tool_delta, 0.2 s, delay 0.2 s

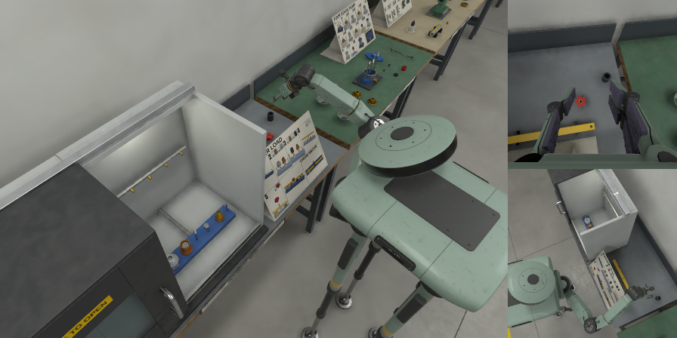R 113 1028 1305, -37 81 45, 75 -3 66, 56. Base. Camera 1283, 0 76 64, 100 0 0

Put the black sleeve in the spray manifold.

R506535592504507498500 B500500500
